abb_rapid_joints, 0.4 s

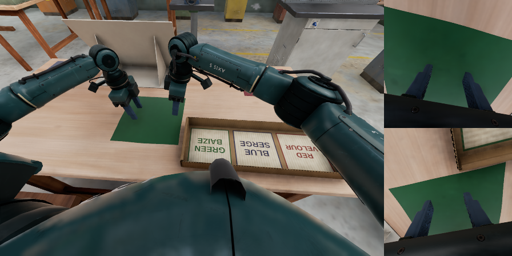R joints 80 -8 -79 61 -100 87 152, 480 138 71, -1 17 -99, -100 -10 0, 52. L joints 59 59 -59 99 81 -91 -48, 463 299 36, 1 -14 -99, 99 10 0, 52. Torso joints 362. Base. Head 10 52. Camera 103 14 443, 61 11 -79, 17 -98 0
T_ROB_R: MoveAbsJ [80.4,-8.0,-79.2,61.1,-99.7,87.0,151.9], vmax, fine, tool0;
T_ROB_R: g_MoveTo 52.2;
T_ROB_L: MoveAbsJ [58.8,58.6,-58.8,99.3,81.1,-90.9,-48.1], vmax, fine, tool0;
T_ROB_L: g_MoveTo 52.2;
Set_torso [362.2];
Set_base [0.0,0.0,0.0];
Set_head [10.0,52.0];

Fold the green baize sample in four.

T_ROB_R: MoveAbsJ [77.8,-12.2,-81.4,55.4,-101.6,83.3,150.5], vmax, fine, tool0;
T_ROB_L: MoveAbsJ [57.4,59.8,-59.0,98.6,80.8,-89.3,-49.9], vmax, fine, tool0;
Set_head [9.9,51.9];
